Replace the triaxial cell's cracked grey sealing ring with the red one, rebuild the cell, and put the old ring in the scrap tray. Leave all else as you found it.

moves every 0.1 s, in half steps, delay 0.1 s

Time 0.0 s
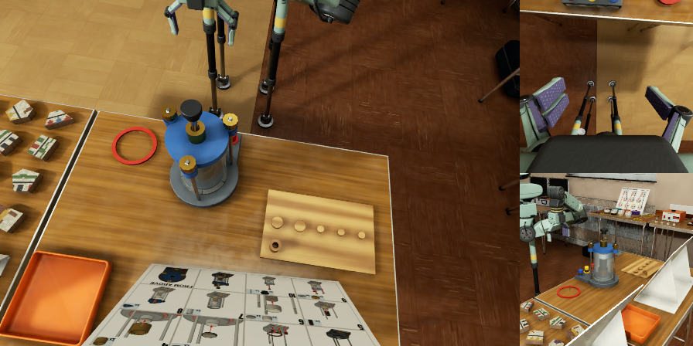C564 R478624400500600500400500509120e556605416

hold
R500496500
R500484500e500484500
R500468500e500468500
R500454500e500456500
R500446500e497452500
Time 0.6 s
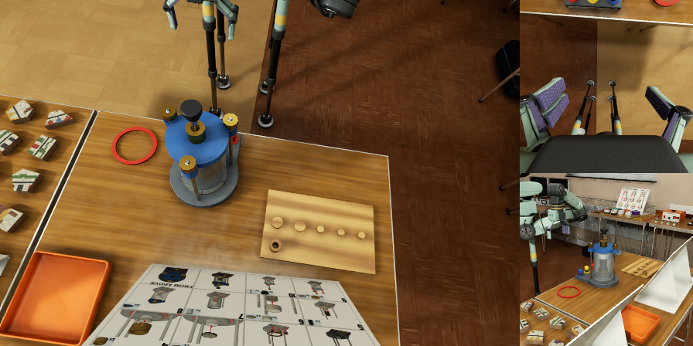C564 R477619400500600500400500508120e556602416

R500450500e497454500
R500460500e500460500
R500462500e500460500
R500460500e500458500
R500460500e500460500
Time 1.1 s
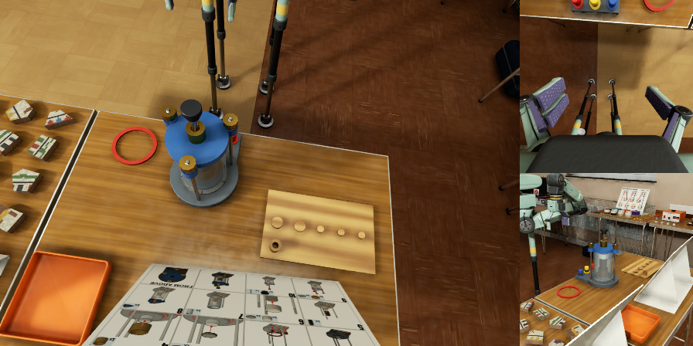C564 R478607400500600500400500508120e555590416

R500460500e500460500
R500462500e500462500
R500464500e501462498
R500474500e503468500
hold
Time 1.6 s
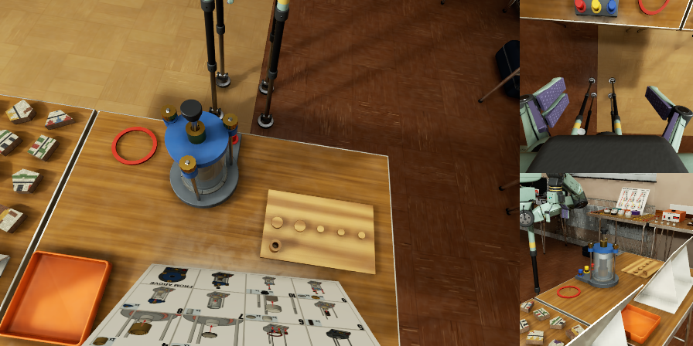C564 R478597400500600500400500509120e555580416

hold
hold
hold
hold
hold
B506499500
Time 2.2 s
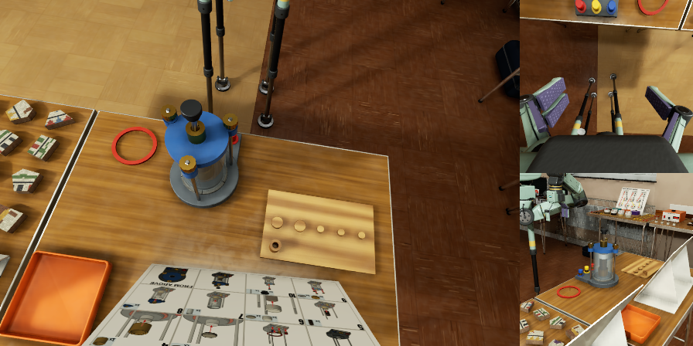C564 R478597400500600500400500508120e556578416

B518497500
B532494500
B543491499
B552489499
B559488499
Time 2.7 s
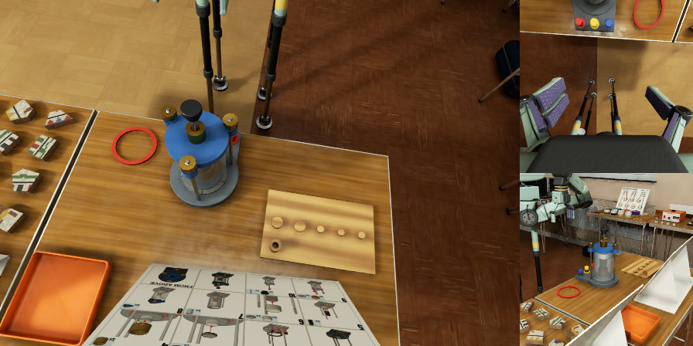C564 R474597389500600500400500509120e552578405

B563488500
B565488500
B562488499
B559488499
B552490499
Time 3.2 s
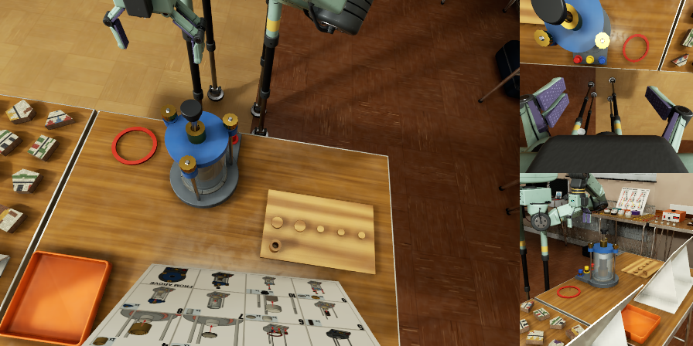C564 R464597354500600500400500509120e543578373

B544492500
B532494500
B519496500
B507498500
hold
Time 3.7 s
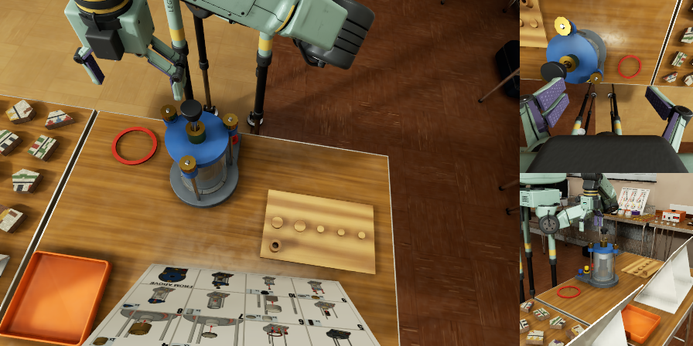C564 R459597336500600500400500509120e537578353

hold
hold
hold
R508498496500500500494e508494509
R518494494500500500481e517486521
R533490488e525478533
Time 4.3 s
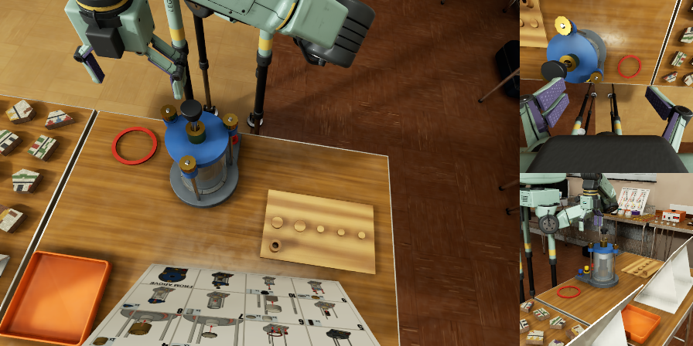C564 R459597337500600500400500509120e537577353

R541488484500500500469e530474542
R550490479e536468554
R557494476500500500473e537464563
R555496480e531468560
R548500485500500500485e525476553
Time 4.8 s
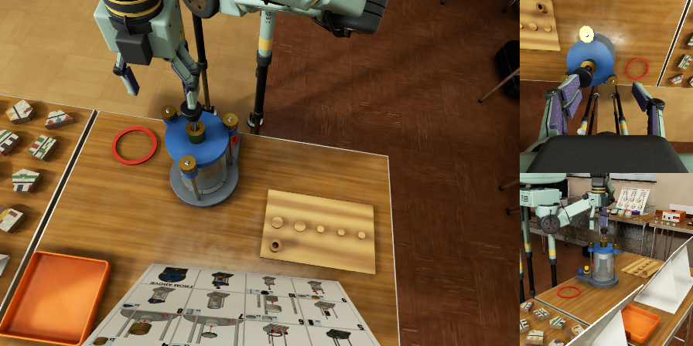C564 R471594332500600500400500509080e546570365

R538500487
R529500492
R515500497
hold
hold
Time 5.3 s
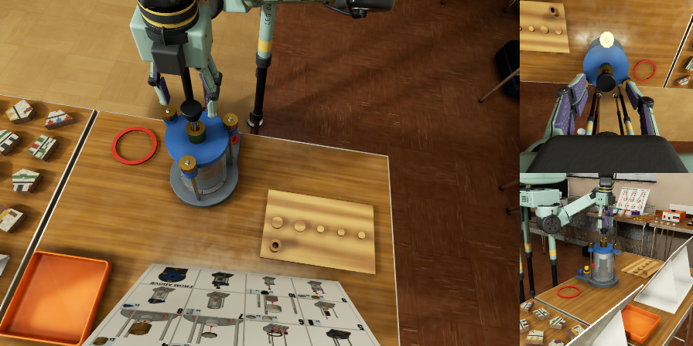C564 R479594329500600501400500509065e550569373

hold
R501508498500500500497
R501518498500500500490
R503528500
R502534501500498500493
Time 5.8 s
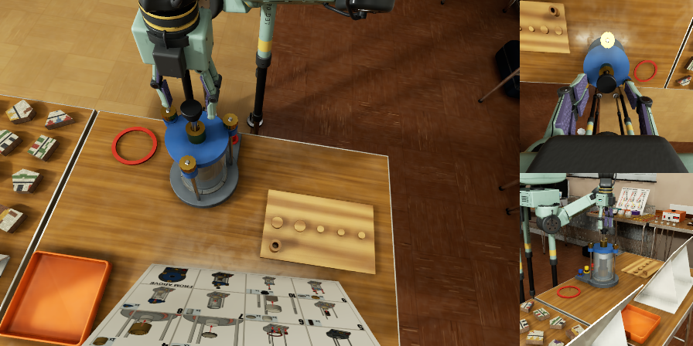C564 R480596329500600500400500509059e551570373

R500540500e510514503
R498540499500500500500
R500532500
R500524500
hold
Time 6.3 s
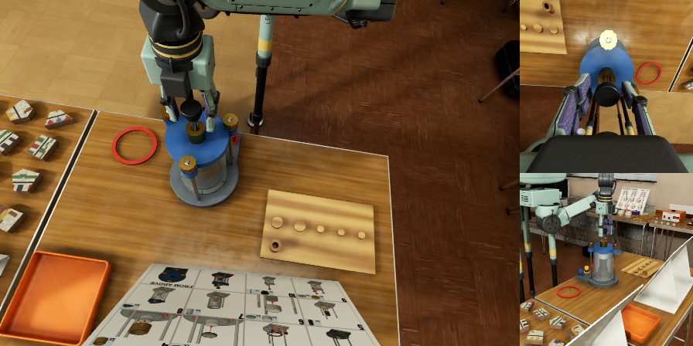C564 R480605329500600501400500509052e553574373

R500504500500500500503
R500500500500500500503
R500500500500500500477
hold
hold
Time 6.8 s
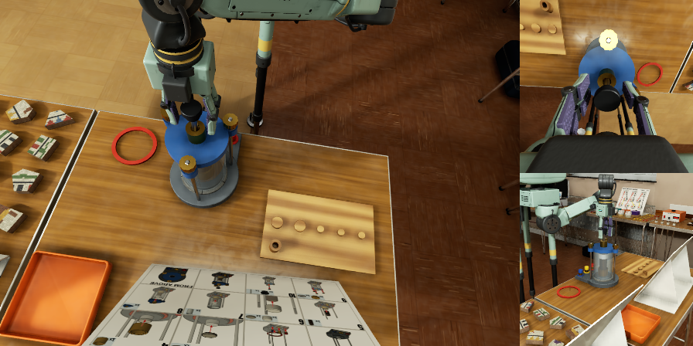C564 R480607329500600500400500509055e553575373

hold
hold
hold
hold
R502500501500500500493
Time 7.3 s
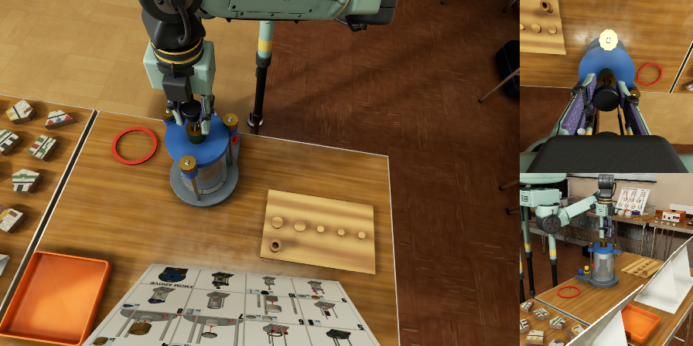C564 R480607329500600500400500509033e553574373

R500500500500500500504
hold
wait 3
R500494500
R500488500
R500482500
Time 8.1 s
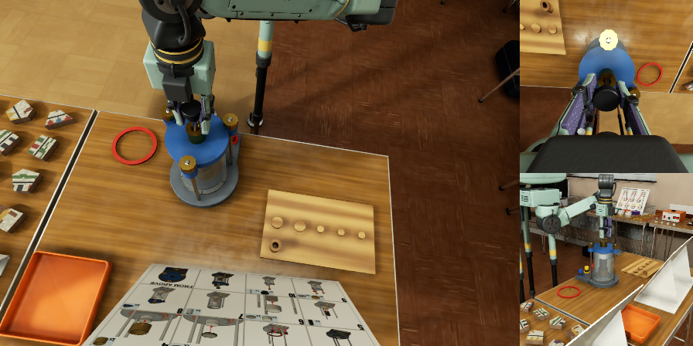C564 R480607329500600500400500509033e553574373

R502482501
R502482501
R500484503
R500488503
hold
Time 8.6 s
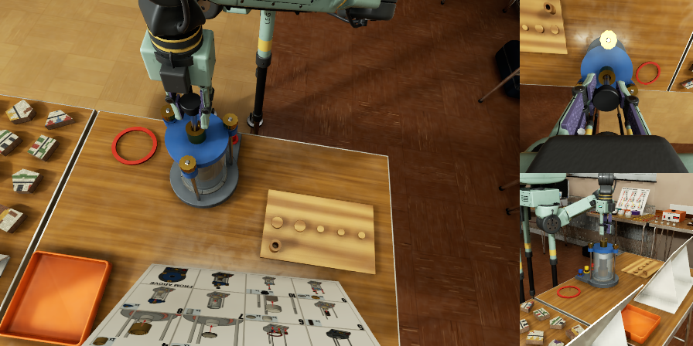C564 R480602329500600500400500509033e552573373

hold
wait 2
R500490500
R502478501
R502464501
R503456502
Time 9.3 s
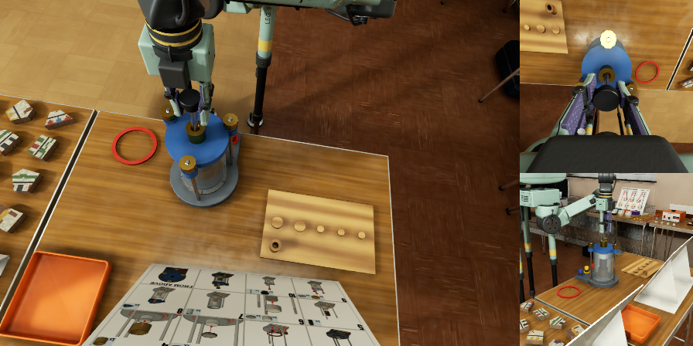C564 R480600329500600500400500509033e552571373

R502450501e486470504
R503446500
R501446498
R498450499
R498462499
